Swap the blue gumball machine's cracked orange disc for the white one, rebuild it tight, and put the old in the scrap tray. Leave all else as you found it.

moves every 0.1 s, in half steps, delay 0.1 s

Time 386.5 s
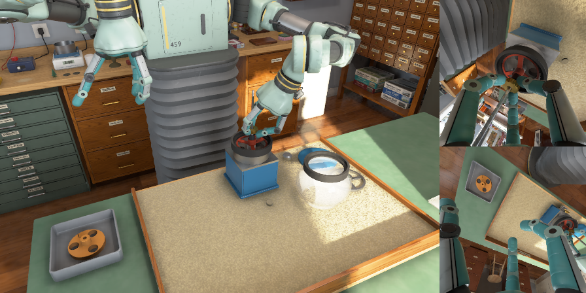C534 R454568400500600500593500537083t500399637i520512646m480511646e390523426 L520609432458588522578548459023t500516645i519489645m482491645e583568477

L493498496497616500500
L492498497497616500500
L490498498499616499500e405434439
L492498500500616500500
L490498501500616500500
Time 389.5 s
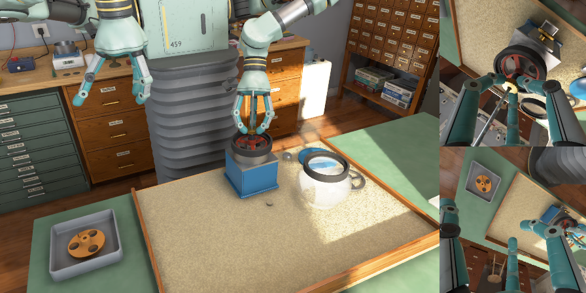C534 R454568400500600500593500537083t500399637i520512646m480511646e390523426 L519610434493588453513547587022t500516645i519490645m482491645e581522480

hold
L499496504t500494497i488507494m513504494
L499494504500492500500t500498499i496503498m504501498
L496494504500462500500t500501500i501500500m499500500
L493494501500428500500t500502500i502499500m498499500
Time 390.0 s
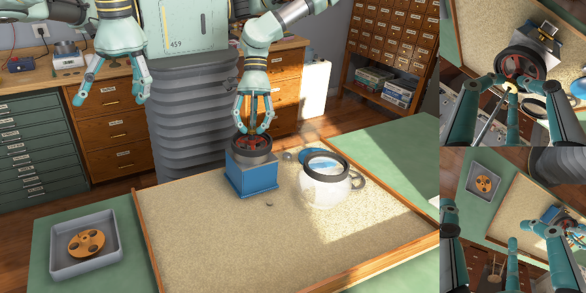C534 R454568400500600500593500537083t500399637i520512646m480511646e390523426 L519609434493588453513547587024t500517645i520490646m482490645e581522480

L490494501500402500500t500503500i502498500m497499500
L489496500500390500500t500504500i503498500m497498500
L489496497500384500500t500509500i505496500m495497500
L489498497500384500500t500508501i503498501m495497501
L492496497500384500500t500506501i501498501m497498501
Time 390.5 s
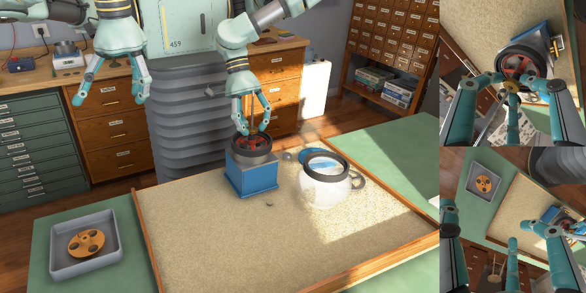C534 R454568400500600500593500537083t500399637i520512646m480511646e390523426 L518609434522588459458547578037t500525645i525487646m477487645e567522469

L493496498500384500500i500499501
L494496497499384499500
L496498496499384499500m500499500
L496498493500384500500
L499498493500384500500
